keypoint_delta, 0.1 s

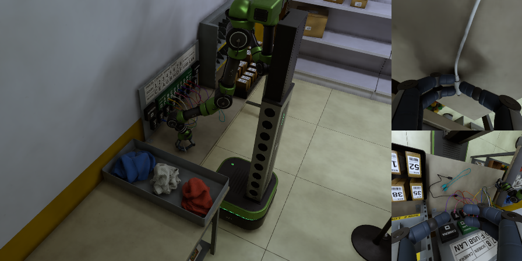R 280 1123 2047, -31 88 -35, -21 -43 -88, 22, tips 0 -20 130, 12 18 131, -12 19 130. L -58 1481 1465, -2 98 -18, 100 4 8, 4, tips 0 12 128, 12 -11 130, -12 -8 131. Base. Camera 1490, 1 67 74, 100 -1 0

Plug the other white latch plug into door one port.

R500500500499499496501502504t500500500i500500500m500500500 L500504500496499500505499501t500494497i500505498m500507496
